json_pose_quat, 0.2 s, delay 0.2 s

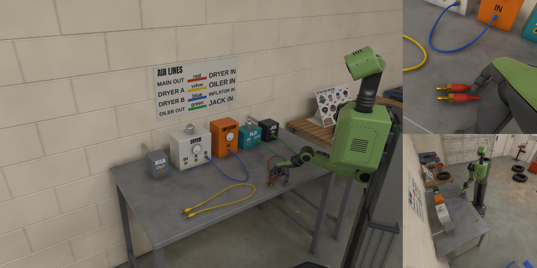R 347 -165 22, 13 32 -94, 87 -50 -5, 46, tips 15 5 123, 15 89 123, 7 44 74, -10 40 66. Base. Camera 228 1229 986, 34 -83 -45, -93 -38 0
{"arm": {"position": [0.347, -0.165, 0.022], "rotation": [0.108, -0.854, -0.489, -0.138], "gripper": 0.046, "thumb": [0.015, 0.005, 0.123], "index": [0.015, 0.089, 0.123], "middle": [0.007, 0.044, 0.074], "ring": [-0.010, 0.040, 0.066]}, "base": [0.000, 0.000, 0.000]}

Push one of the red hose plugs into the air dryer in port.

{"arm": {"position": [0.353, -0.149, 0.017], "rotation": [0.114, -0.845, -0.503, -0.141], "gripper": 0.047, "thumb": [0.015, 0.004, 0.123], "index": [0.015, 0.089, 0.124], "middle": [0.007, 0.043, 0.073]}}
